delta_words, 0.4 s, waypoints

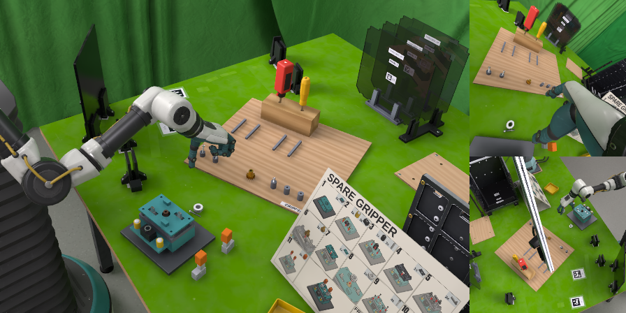R -39 876 1002, -1 100 0, 85 1 53, 86, tips 15 -4 125, 24 95 127, 6 98 125, -10 40 66, -21 39 60. Base. Camera 1088, 2 66 75, 100 -3 0

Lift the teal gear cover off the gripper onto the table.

R left 68 down 39 near 48 ccw 8 close 31t501524501i500496501m500489500r500500497l500500497 B500500500
